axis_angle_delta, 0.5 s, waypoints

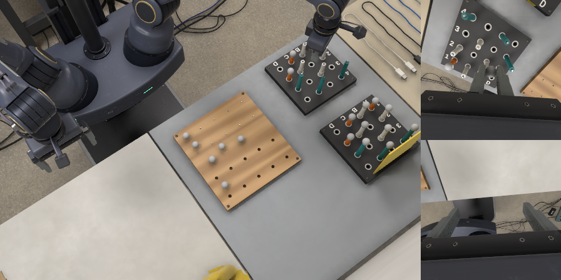R 384 -225 1060, 0 0 -100, 0 -100 0, 110. L 464 480 954, 0 -1 -100, 43 -90 1, 18. Base. Camera 939 -141 2063, -36 19 -92, 56 83 -5

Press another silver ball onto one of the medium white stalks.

right position: 0.0 0.1 0.0; rotation: -0.10 -0.99 0.07 0.1
left position: -3.8 8.0 -3.3; rotation: 0.84 0.44 0.33 0.2; gripper: 0.0
